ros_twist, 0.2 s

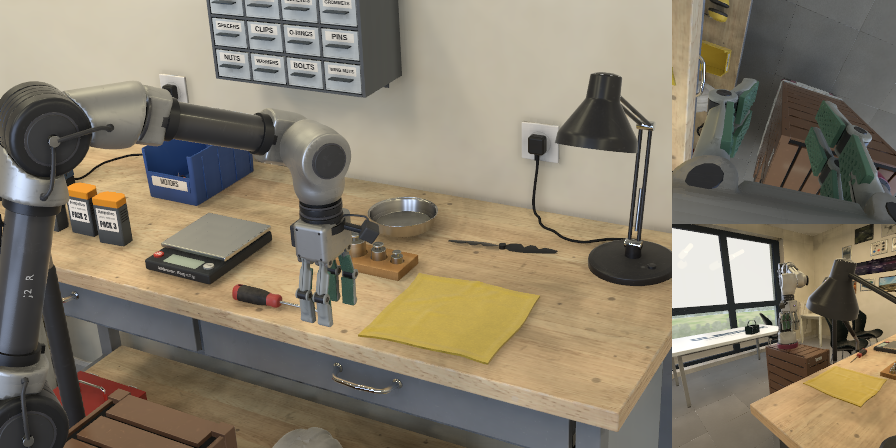R 556 302 1107, 0 -1 -100, 3 -100 1, 61. Camera 1409 -929 1942, -51 75 -43, 85 53 -7

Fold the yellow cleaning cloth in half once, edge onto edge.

twist: {linear: {x: 0.085, y: 0.166, z: -0.075}, angular: {x: -0.01, y: -0.03, z: -0.01}}
gripper: {position: 0.051}
